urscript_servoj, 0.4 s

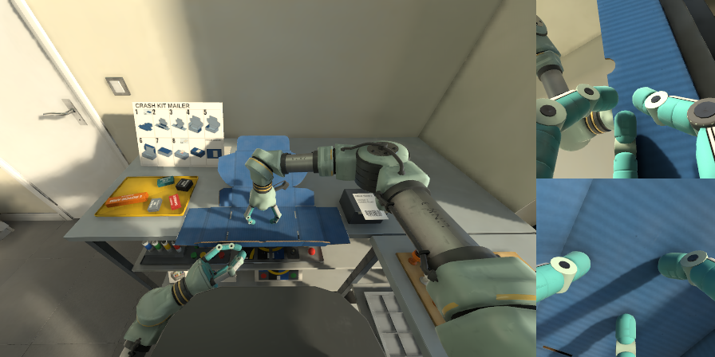R joints 88 8 -104 83 -117 90 49, 500 19 867, 0 1 -100, -100 -1 0, 61, tips 0 -39 147, 32 18 146, -35 20 147. L joints -21 19 -5 121 -82 49 79, 347 83 902, 55 -82 15, 8 -12 -99, 12, tips 0 15 147, 14 -7 147, -10 -6 146. Torso joints 369. Base. Head 0 42. Camera 103 0 1411, 74 0 -67, 0 -100 0
servoj([1.5335, 0.1365, -1.8126, 1.4532, -2.0367, 1.5634, 0.8487]) # right
rq_move(145) # right
set_thumb([0.000, -0.039, 0.147]) # right
set_index([0.032, 0.018, 0.146]) # right
set_middle([-0.035, 0.020, 0.147]) # right
servoj([-0.3640, 0.3398, -0.0799, 2.1138, -1.4332, 0.8583, 1.3811]) # left
rq_move(233) # left
set_thumb([0.000, 0.015, 0.147]) # left
set_index([0.014, -0.007, 0.147]) # left
set_middle([-0.010, -0.006, 0.146]) # left
set_torso([0.369])
set_base([0.000, 0.000, 0.0000])
set_head([-0.0008, 0.7334])

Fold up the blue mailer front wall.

servoj([1.5010, 0.1302, -1.8228, 1.4269, -2.0276, 1.5506, 0.8247]) # right
rq_move(102) # right
set_thumb([0.000, -0.045, 0.148]) # right
set_index([0.049, 0.028, 0.148]) # right
set_middle([-0.044, 0.025, 0.148]) # right
servoj([-0.1212, 0.4983, -0.1573, 2.3051, -2.1883, 0.9797, 2.2566]) # left
rq_move(218) # left
set_middle([-0.016, -0.018, 0.149]) # left
set_base([0.000, 0.000, -0.0001])
